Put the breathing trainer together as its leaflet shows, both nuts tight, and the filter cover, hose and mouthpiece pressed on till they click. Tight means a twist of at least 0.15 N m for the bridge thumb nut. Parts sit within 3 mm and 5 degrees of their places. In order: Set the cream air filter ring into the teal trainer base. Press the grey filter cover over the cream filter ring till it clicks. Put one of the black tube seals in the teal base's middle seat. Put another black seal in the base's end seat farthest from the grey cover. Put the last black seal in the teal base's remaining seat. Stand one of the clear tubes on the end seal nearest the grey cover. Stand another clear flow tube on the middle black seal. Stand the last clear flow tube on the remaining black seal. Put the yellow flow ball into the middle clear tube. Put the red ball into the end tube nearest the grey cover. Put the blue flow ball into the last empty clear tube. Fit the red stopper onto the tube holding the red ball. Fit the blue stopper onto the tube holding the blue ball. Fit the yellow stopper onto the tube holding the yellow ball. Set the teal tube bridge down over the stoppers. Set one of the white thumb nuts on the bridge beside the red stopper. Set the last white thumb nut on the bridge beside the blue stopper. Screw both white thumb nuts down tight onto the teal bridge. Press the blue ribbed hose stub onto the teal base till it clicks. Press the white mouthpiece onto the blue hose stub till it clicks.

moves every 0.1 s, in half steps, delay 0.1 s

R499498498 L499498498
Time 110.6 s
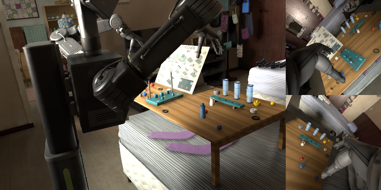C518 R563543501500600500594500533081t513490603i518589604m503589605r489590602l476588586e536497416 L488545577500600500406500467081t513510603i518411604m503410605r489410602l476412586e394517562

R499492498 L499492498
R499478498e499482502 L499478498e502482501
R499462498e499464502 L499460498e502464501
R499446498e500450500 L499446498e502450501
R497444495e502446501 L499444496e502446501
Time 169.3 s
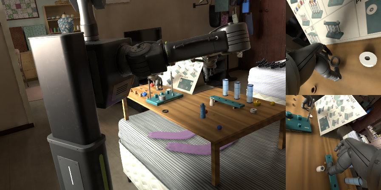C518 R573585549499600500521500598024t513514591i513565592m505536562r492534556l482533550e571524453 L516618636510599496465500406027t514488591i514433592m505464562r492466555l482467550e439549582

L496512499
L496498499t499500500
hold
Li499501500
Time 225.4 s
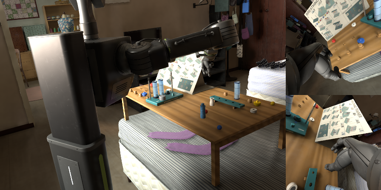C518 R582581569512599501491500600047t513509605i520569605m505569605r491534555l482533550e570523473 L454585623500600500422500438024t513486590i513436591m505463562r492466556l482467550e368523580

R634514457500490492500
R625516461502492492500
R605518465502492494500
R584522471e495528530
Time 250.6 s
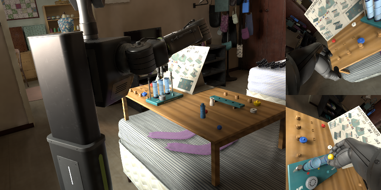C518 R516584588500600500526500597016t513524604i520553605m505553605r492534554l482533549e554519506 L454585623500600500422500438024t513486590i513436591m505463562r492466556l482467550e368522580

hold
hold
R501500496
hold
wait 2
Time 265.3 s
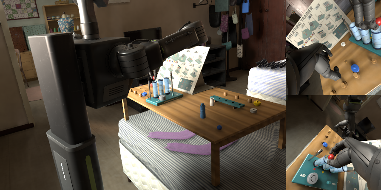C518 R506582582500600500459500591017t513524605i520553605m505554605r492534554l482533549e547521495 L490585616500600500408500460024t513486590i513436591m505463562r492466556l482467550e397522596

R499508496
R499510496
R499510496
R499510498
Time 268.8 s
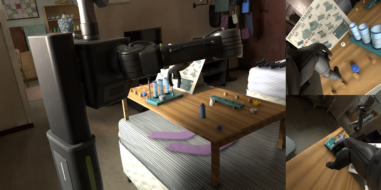C518 R532584537501600501433500574034t512516605i520562605m505563605r492534555l482533550e566528449 L490585615500600500408500460024t513486590i513436591m505463562r492466556l482467550e397522596

R571522369498470501500
R571522369498470501500
R571522369498470499500
R573522370500470500500e475514409
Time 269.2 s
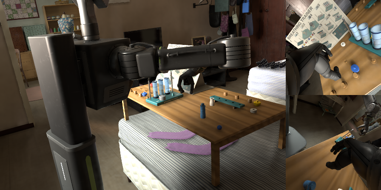C518 R543588517500600500422500563034t512516605i520562605m505563605r492534555l482533550e564532431 L490585615500600500408500460024t513486590i513436591m505463562r492466556l482467550e396523596

R573522370500470500500e474506415
R573522370498472499500
R570528373498474499500
R568534379498476499500
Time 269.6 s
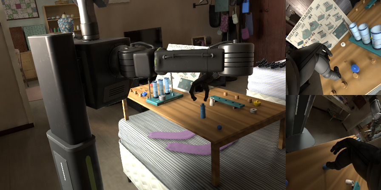C518 R554591497500600501413499550034t512516605i520562605m505563605r492534555l482533550e560534417 L490585615500600500408500460024t513486590i513436591m505463562r492466556l482467550e397522596

R559544395498478499500
R548554412498482501500
R533558439498486499500
R520558462498490499500
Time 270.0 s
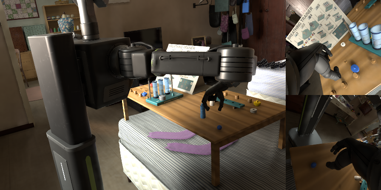C518 R563596482500600501409500540034t512516605i520562605m505563605r492534555l482533550e556535409 L490585615500600500408500460024t513486590i513436591m505463562r492466556l482467550e397522596

R510546480
R503532490
hold
hold
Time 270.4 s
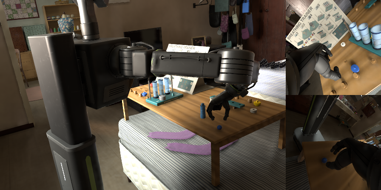C518 R567605476500600501406500535034t512516605i520562605m505563605r492534555l482533550e556537409 L490585615500600500408500460024t513486590i513436591m505463562r492466556l482467550e397522596

hold
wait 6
R498500501
hold
hold
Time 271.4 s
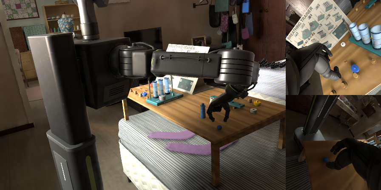C518 R567606476500600500406500535034t512516605i520562605m505563605r492534555l482533550e556537409 L490585615500600500408500460024t513486590i513436591m505463562r492466556l482467550e397522596

hold
hold
R499510498
R502522494
R502534494
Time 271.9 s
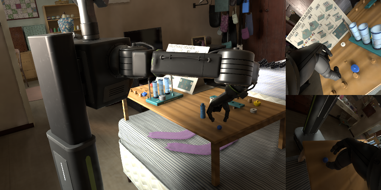C518 R566606476500600500406500535034t512516605i520562605m505563605r492534555l482533550e556538409 L490585615500600500408500460024t513486590i513436591m505463562r492466556l482467550e397522596

R503540497
R501534498
R501526498
hold
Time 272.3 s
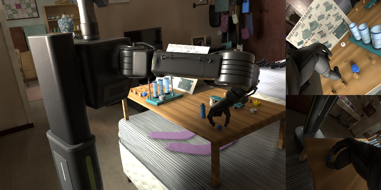C518 R567612475500600500406500535034t512516605i520562605m505563605r492534555l482533550e557539411 L490585615500600500409500460024t513486590i513436591m505463562r492466556l482467550e397522596

R499508498
hold
Rt500504500i500498500m500498500
Rt500506500i500492500m500495500
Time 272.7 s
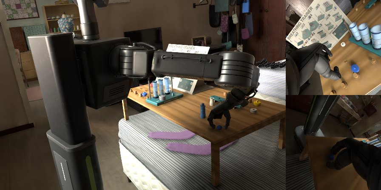C518 R567614475500600500406500535034t512516605i520562605m505563605r492534555l482533550e557540411 L490585615500600500408500460024t513486590i513436591m505463562r492466556l482467550e397522596

R498498499t500506500i500496500
Rt500505500i500496500m500495500
Rt500504500i500496500m500495500
Rt500501500i501500500m500499500
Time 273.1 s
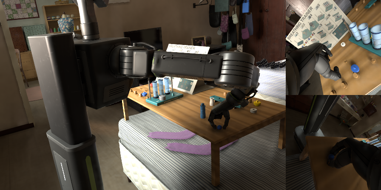C518 R567614475500600500406500535023t513522605i520557605m505558605r492534555l482533550e557540411 L490585615500600500409500460024t513486590i513436591m505463562r492466556l482467550e397522596

Rt500502499i500499500m500499500r500500499
Rt500503499i500499500l500500499
Rr500500498
hold
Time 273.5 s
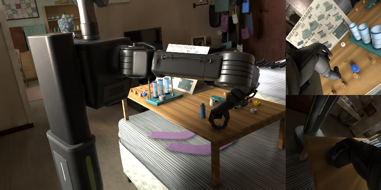C518 R567614475500600500406500535017t513525604i520555605m505555605r492534555l482533549e557540411 L490585615500600500408500460024t513486590i513436591m505463562r492466556l482467550e397522596

Rt500501500
hold
R498498499
R498490499m500499500
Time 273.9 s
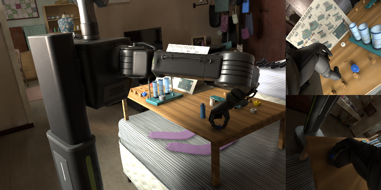C518 R567614475500600500406500535017t513525604i520554605m505555605r492534553l482533549e557540411 L490585615500600500408500460024t513486590i513436591m505463562r492466556l482467550e397522596

R498480501t500502500l500500499
R489462509e501486498
R476450524500502500500e502482501
R454444549500506500500i500499500m500498500
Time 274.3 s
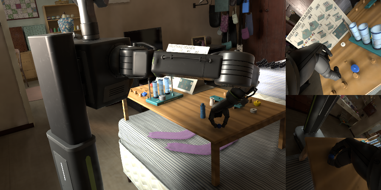C518 R567612476500600500406500535017t513525604i520554605m505555605r492534553l482533548e557539411 L490585615500600500408500460024t513486590i513436591m505463562r492466556l482467550e397522596

R432446573500508500500m500498499
R417452594500512500500t500502499
R409456608500512500500t500503499i500498499
R410460617499514502500m500499500e530490574
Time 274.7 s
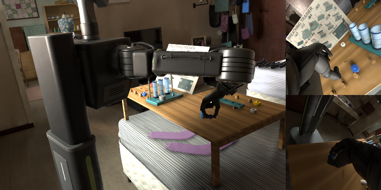C518 R560604483501600500407501538016t513525605i520554605m505554605r492534553l482533548e558537413 L490585615500600500409500460024t513486590i513436591m505463562r492466556l482467550e397522596

R416462625501516502500i500499500
R428462633501516502500
R439462640502518501500
R448460643502518501500
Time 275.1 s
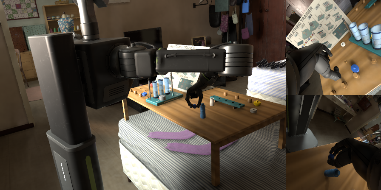C518 R546598504500600499411501546016t513526604i520554605m505555606r492534553l482533548e563535425 L490585615500600500409500460024t513486590i513436591m505463562r492466556l482467550e397522596

R455462647502518501500e515484630
R460462647502518501500e505484633
R463462648502518501500e496482637
R463460648502518499500e486480636
